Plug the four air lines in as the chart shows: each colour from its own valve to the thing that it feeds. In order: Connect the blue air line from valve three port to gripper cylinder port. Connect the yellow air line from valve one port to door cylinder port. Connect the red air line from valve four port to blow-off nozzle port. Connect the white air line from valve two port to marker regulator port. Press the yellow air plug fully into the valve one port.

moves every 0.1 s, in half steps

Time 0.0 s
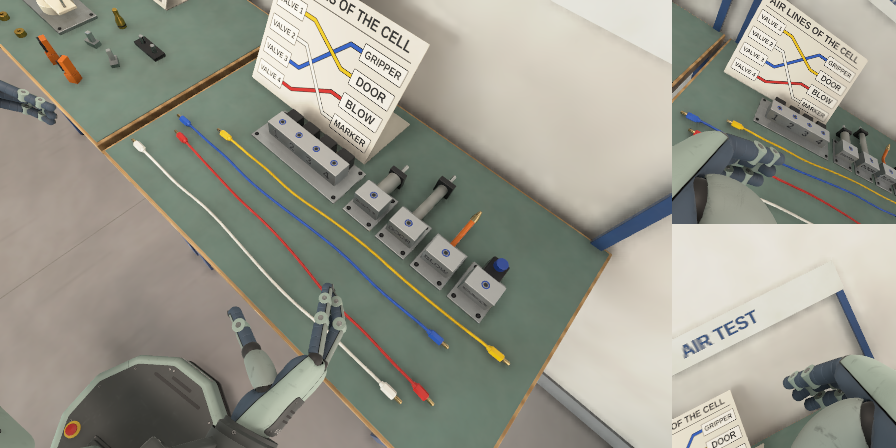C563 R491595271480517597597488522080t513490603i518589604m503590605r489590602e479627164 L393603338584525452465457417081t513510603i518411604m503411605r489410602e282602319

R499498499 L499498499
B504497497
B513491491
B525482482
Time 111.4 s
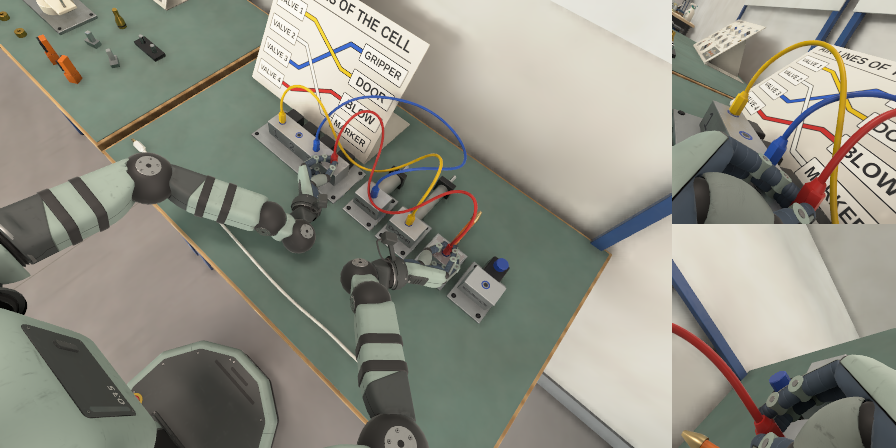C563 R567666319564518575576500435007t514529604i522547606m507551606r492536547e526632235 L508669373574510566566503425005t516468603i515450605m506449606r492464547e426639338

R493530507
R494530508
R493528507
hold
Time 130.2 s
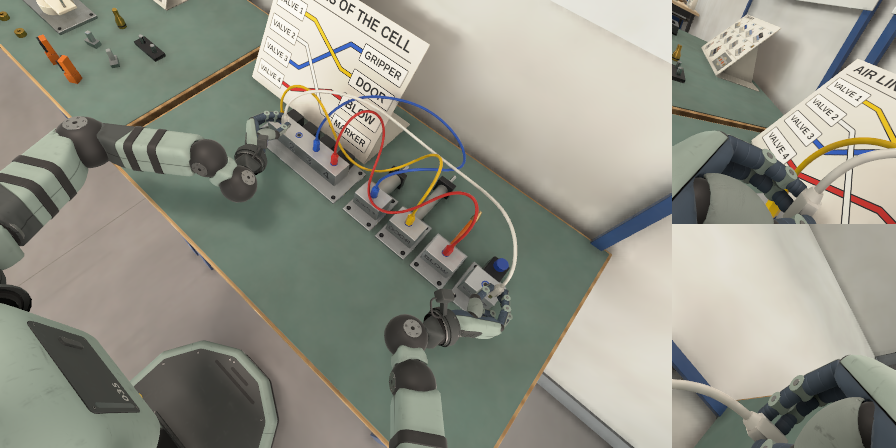C563 R583656294558517580580507440011t512526604i521548606m504551604r492537546e530627203 L480654390575520563565496424011t511473604i520450605m505450605r491464547e394637354

hold
hold
hold
hold
hold
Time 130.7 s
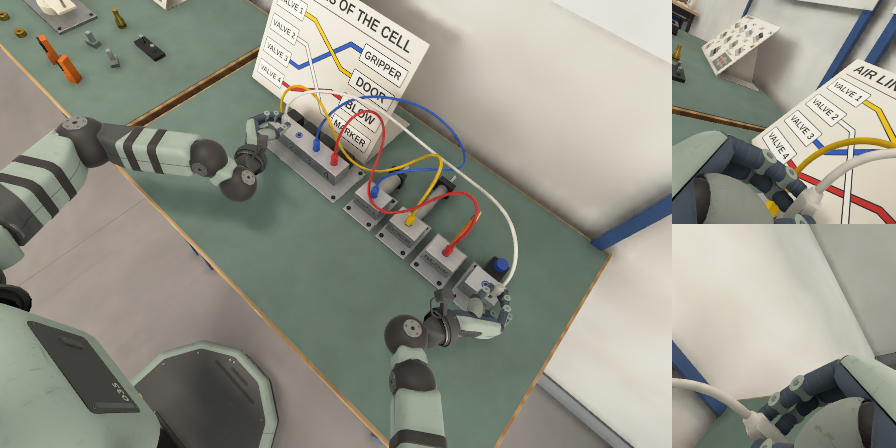C563 R583656294558517580580507440011t512526604i521548606m504551604r492537546e530627203 L480654390575520563565496424011t511473604i520450605m505450605r491464547e394637354

hold
hold
hold
hold
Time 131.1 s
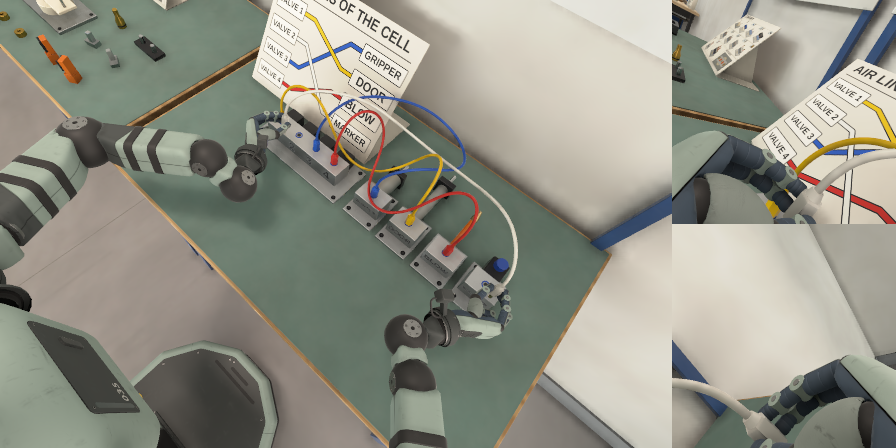C563 R583656294558517580580507440011t512526604i521548606m504551604r492537546e530627203 L480654390575520563565496424011t511473604i520450605m505450605r491464547e394637354

hold
R501506507506504497500 L504506504503498497500t505479492
R505512517509508495500 L514514509504498493500
R508516529509510495500 L525520515506498492500
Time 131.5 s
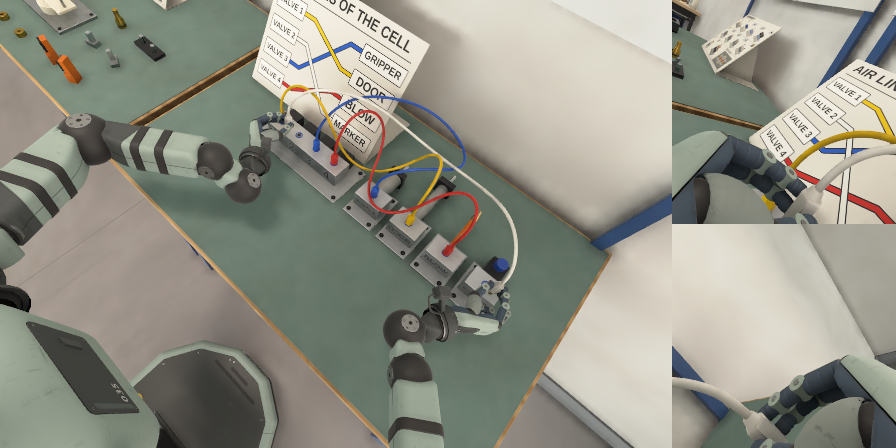C563 R584658296561513578578507437011t512526604i521548606m504551604r492537546e530627207 L482657391575517564566496425011t513473604i520450605m505450605r491464547e396634354

R509518530509510495500 L528522518504496493500
R506520524510510493500 L521520516504496493500
R501518516510508493500 L511520509504496493500
R498514507 L503516503503498494500
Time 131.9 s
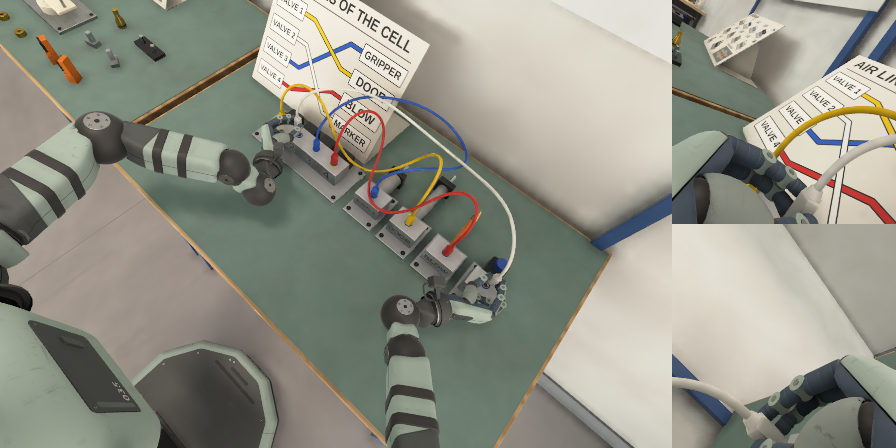C563 R586662301566505575574509433011t512526604i521548606m504551604r492537546e530629217 L487661394573511567568495427011t513473604i520450605m505451605r491464547e404631353

R497510500501502499500 L499510499
R497508497 L499508499
R496508498 L499508499
R497508500 L499510499
